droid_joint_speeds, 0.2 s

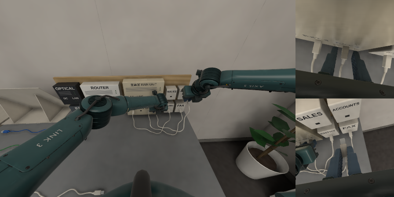R joints 116 52 -120 111 -108 60 -115, 540 -243 1003, 53 -1 -85, -1 -100 0, 12. L joints 82 -12 -110 46 -114 58 -107, 619 -89 847, 52 0 -85, 0 -100 0, 30. Torso joints 391. Base. Camera 116 -4 1333, 80 -4 -60, -5 -100 0

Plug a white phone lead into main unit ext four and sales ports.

[0.00, 0.00, 0.00, 0.00, 0.00, 0.00, 0.00, 1.00, 0.27, 0.22, 0.03, 0.66, -0.03, 0.24, 0.34, 0.73, 0.000, 0.000, 0.000, 0.00]
